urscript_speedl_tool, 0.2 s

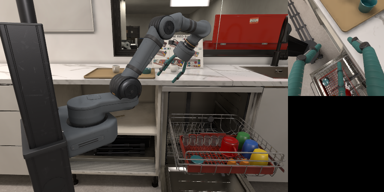R 123 211 977, -51 80 30, -3 -37 93, 102. Base. Camera 958, 0 33 94, 100 0 0

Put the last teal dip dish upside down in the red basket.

speedl(in_tool([0.088, 0.281, 0.024, -0.70, 0.45, -1.06]), a=5)
rq_move(38)
set_base([0.000, 0.000, 0.00])
